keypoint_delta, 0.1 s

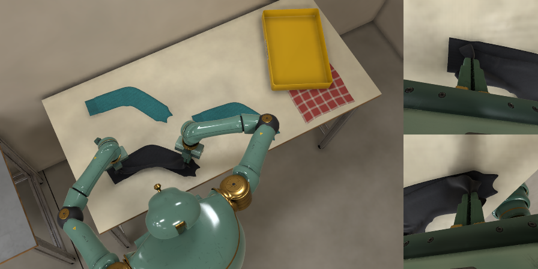R 2 1825 606, -9 97 -22, 92 0 -39, 3. L -295 1826 576, 0 100 0, 85 0 53, 3. Base. Camera 2679, 3 93 37, 100 -3 0

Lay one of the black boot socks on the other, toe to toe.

R504529486503500499495500502 L502529486496499498504499503 B500500500
